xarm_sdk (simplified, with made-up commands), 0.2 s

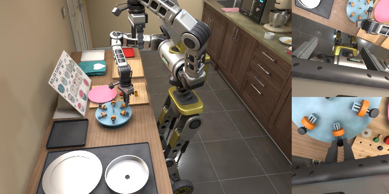R 343 -22 94, 0 0 -100, 37 -93 0, 15. L 307 152 548, 0 0 -100, 0 -100 0, 110. Base. Camera 506 1025 921, -21 -77 -60, -96 26 0
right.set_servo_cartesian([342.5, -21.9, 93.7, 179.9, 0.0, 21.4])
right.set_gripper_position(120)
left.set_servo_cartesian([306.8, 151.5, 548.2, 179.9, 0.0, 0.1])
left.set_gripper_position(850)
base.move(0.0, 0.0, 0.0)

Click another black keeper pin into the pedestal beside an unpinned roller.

right.set_servo_cartesian([342.5, -21.9, 89.7, 179.9, -0.1, 21.4])
right.set_gripper_position(4)
base.move(0.1, 0.1, 0.0)
